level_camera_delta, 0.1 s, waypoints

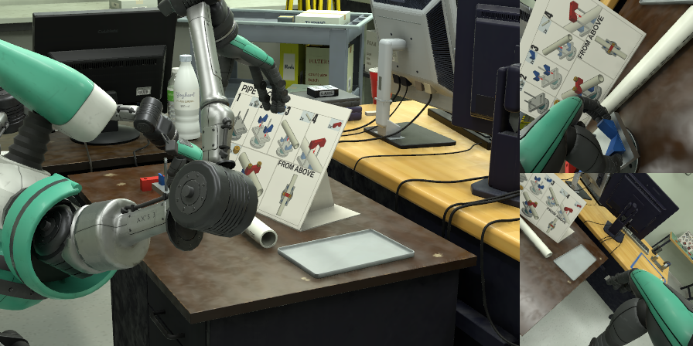R -27 315 1404, 0 100 0, 77 0 64, 96, tips 15 -12 123, 21 106 124, 4 106 125, -13 107 122, -28 104 102. L -168 620 1927, -13 96 25, -89 -1 -45, 54, tips 15 -13 124, 24 -82 125, 7 -81 125, -10 -40 66, -21 -39 60. Base. Camera 700, 0 29 96, 100 0 0

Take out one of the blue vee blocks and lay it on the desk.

R500500500 L499500500500499499485t500495500i500503500m500503499r500500499l500499499 B500500500
